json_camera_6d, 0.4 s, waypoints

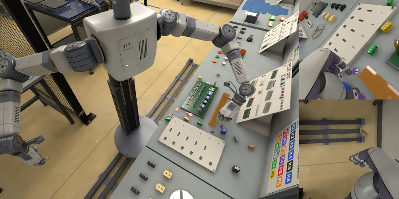R -557 260 843, -20 -7 98, 23 97 12, 96, tips 15 -12 123, 21 106 124, 4 106 125, -13 107 122, -28 104 102. L 423 113 966, 1 63 78, 78 -50 39, 17, tips 16 -24 124, 15 -69 126, 6 -43 74, -10 -40 66, -22 -39 60. Base. Camera 910, -2 -63 -78
{"right": {"position": [-0.557, 0.260, 0.843], "rotation": [0.953, -0.247, 0.175, 0.228, 0.966, 0.118], "gripper": 0.096, "thumb": [0.015, -0.012, 0.123], "index": [0.021, 0.106, 0.124], "middle": [0.004, 0.106, 0.125], "ring": [-0.013, 0.107, 0.122], "little": [-0.028, 0.104, 0.102]}, "left": {"position": [0.423, 0.113, 0.966], "rotation": [-0.631, -0.600, 0.492, 0.776, -0.497, 0.389], "gripper": 0.017, "thumb": [0.016, -0.024, 0.124], "index": [0.015, -0.069, 0.126], "middle": [0.006, -0.043, 0.074], "ring": [-0.010, -0.040, 0.066], "little": [-0.022, -0.039, 0.060]}, "base": [0.000, 0.000, 0.000]}

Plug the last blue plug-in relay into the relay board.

{"right": {"position": [-0.557, 0.261, 0.844], "rotation": [0.953, -0.247, 0.175, 0.229, 0.966, 0.118], "gripper": 0.096, "thumb": [0.015, -0.012, 0.123], "index": [0.021, 0.106, 0.124], "middle": [0.004, 0.106, 0.125], "ring": [-0.013, 0.107, 0.122], "little": [-0.028, 0.104, 0.102]}, "left": {"position": [0.443, 0.157, 0.937], "rotation": [-0.906, -0.317, 0.281, 0.423, -0.707, 0.566], "gripper": 0.017, "thumb": [0.015, -0.024, 0.124], "index": [0.016, -0.069, 0.125], "middle": [0.006, -0.043, 0.074], "ring": [-0.010, -0.040, 0.067], "little": [-0.021, -0.039, 0.059]}, "base": [0.000, 0.000, 0.000]}
